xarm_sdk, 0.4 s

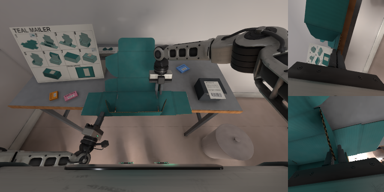R 454 -81 46, -33 0 -94, 1 -100 0, 12. L 341 219 2, 97 -23 0, 0 0 -100, 2. Base. Head 0 56. Camera 111 0 519, 56 0 -83, 0 -100 0
right.set_servo_cartesian([454.3, -81.1, 45.6, -179.7, 19.3, 0.6])
right.set_gripper_position(92)
left.set_servo_cartesian([341.2, 218.6, 1.5, -90.0, 0.1, -103.3])
left.set_gripper_position(14)
base.move(0.0, 0.0, 0.0)
head.move(-0.1, 56.1)

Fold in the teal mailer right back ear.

right.set_servo_cartesian([458.7, -81.3, 49.0, -180.5, 23.4, 1.0])
right.set_gripper_position(77)
left.set_servo_cartesian([341.2, 218.5, 1.5, -89.9, 0.1, -103.4])
left.set_gripper_position(0)
